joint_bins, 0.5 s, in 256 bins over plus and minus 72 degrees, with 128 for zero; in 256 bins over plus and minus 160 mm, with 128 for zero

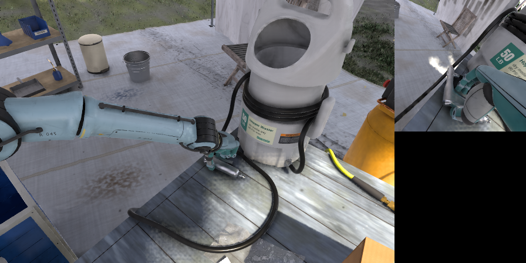R joints -66 33 9 77 35 33 -57, 512 783 20, 0 0 -100, -14 99 0, 40, tips 18 25 148, 28 82 150, 7 85 149, -11 49 68, -26 48 62. Camera 868 299 697, -50 54 -67, 74 68 0

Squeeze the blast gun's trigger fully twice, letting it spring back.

129 132 122 122 117 145 144 56 128 128 128 128 128 128 128 128 128 127 129 128 127 129 127
